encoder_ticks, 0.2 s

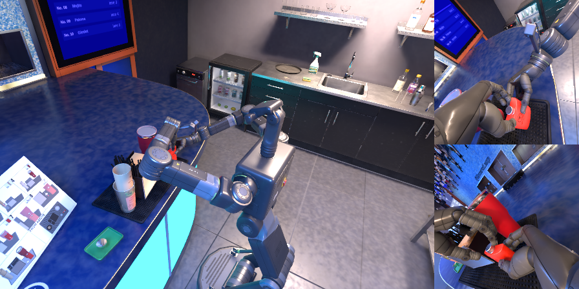R joints 88 42 -106 97 18 11 154, 506 6 80, -23 95 -20, 97 21 -12, 15, tips 14 29 124, 23 59 125, 4 61 125, -10 43 55, -22 42 51. L joints 117 28 -108 98 95 -50 31, 498 21 132, 0 0 -100, -76 65 0, 36, tips 14 -21 124, 24 -72 125, 6 -72 125, -10 -40 66, -22 -40 59. Torso joints 396. Base. Camera -227 844 948, 39 -71 -59, -85 -52 7
3044,2529,839,3148,2250,2169,3798,15,14,29,124,23,59,125,4,61,125,-10,43,55,-22,42,51,3384,2371,816,3158,3128,1484,2404,36,14,-21,124,24,-72,125,6,-72,125,-10,-40,66,-22,-40,59,396,0,0,2048

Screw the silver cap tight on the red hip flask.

3044,2530,837,3147,2249,2169,3798,0,18,69,104,21,42,118,5,42,115,-10,44,55,-21,42,51,3379,2370,814,3157,3123,1488,2406,36,15,-21,124,24,-73,125,6,-72,125,-10,-40,66,-21,-40,59,396,0,0,2048
